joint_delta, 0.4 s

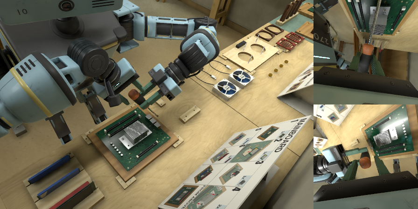R joints 139 26 -78 113 -73 69 -75, 409 41 228, 10 53 -84, -20 -82 -54, 50. L joints 122 51 -77 116 133 -60 -45, 414 70 185, -20 -79 -58, 97 -24 0, 32. Torso joints 354. Base. Camera 779 -249 721, -45 49 -75, 66 74 8

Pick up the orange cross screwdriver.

R483482482502467480514500 L500500500500500500500468
